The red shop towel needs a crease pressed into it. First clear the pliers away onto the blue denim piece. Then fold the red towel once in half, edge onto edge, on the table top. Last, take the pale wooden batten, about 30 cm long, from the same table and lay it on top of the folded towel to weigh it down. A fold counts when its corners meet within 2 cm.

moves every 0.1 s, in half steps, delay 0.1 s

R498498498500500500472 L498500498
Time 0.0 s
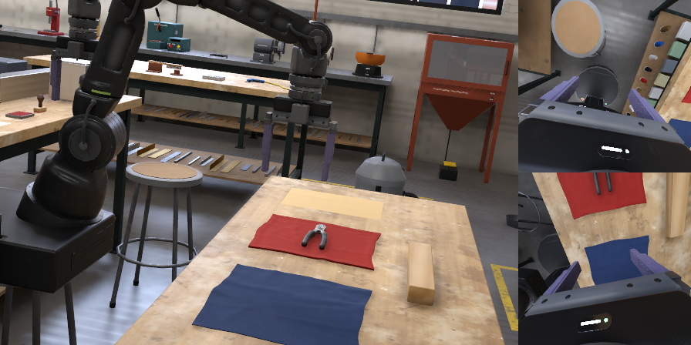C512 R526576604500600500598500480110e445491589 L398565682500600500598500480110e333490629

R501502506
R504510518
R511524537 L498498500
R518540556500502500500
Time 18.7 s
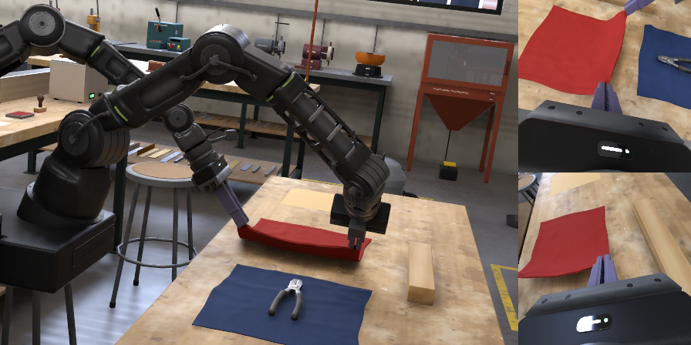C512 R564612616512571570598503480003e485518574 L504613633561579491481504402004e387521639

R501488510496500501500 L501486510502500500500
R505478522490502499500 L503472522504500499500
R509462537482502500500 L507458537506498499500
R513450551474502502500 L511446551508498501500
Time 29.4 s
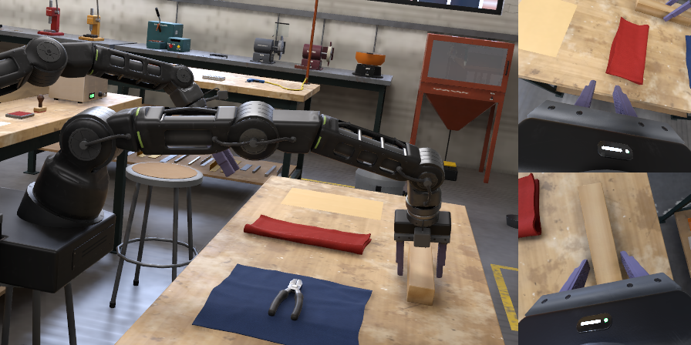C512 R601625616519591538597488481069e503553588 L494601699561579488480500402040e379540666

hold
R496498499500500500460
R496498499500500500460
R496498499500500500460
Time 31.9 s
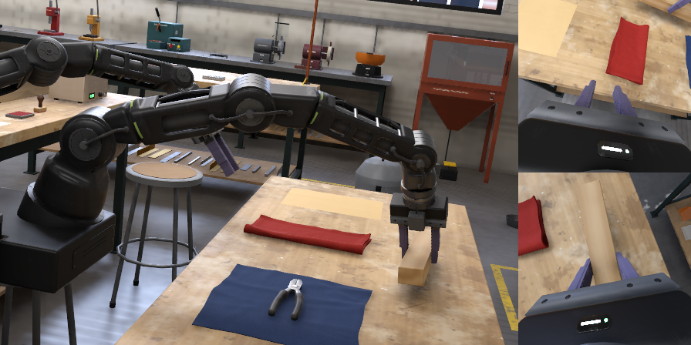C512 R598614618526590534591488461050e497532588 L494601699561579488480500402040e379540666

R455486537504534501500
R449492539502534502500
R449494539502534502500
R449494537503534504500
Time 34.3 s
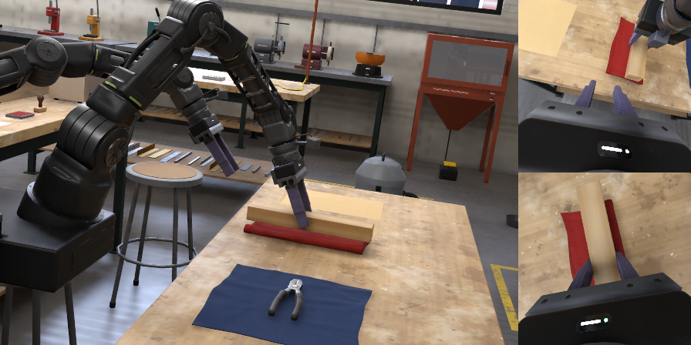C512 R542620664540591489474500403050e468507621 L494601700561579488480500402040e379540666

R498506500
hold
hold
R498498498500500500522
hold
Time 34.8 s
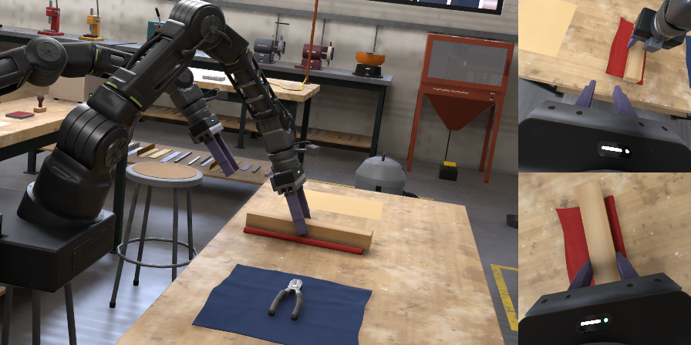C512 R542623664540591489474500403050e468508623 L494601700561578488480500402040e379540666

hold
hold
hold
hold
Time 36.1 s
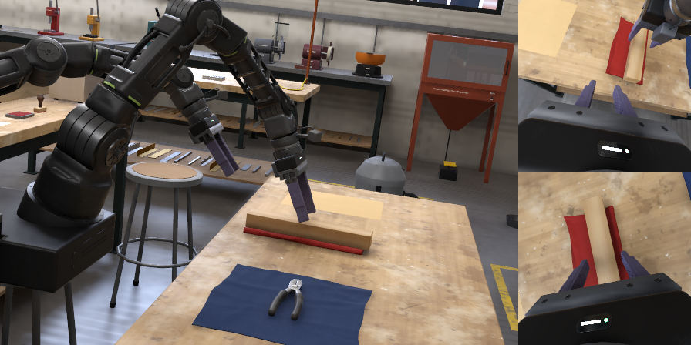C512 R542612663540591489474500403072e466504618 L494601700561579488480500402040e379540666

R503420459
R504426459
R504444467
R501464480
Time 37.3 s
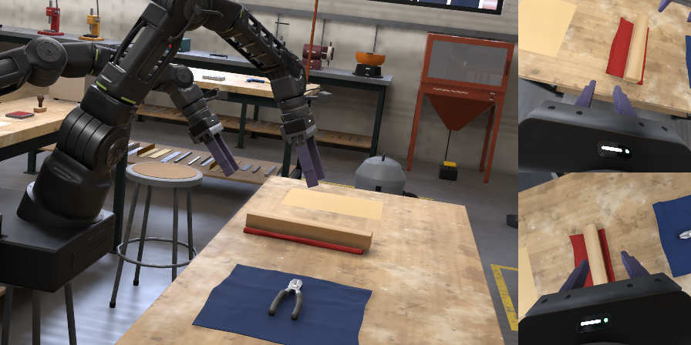C512 R543590653540591489474500404072e462497603 L494601699561579488480500402040e379540666

hold
hold
hold
hold
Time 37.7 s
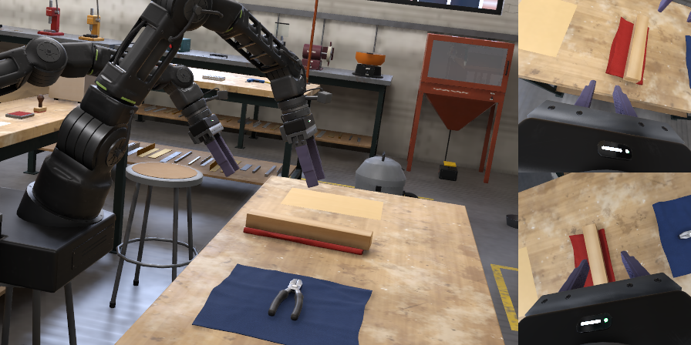C512 R543590653540591489474500404072e462498603 L494601699561579488480500402040e379540666

done
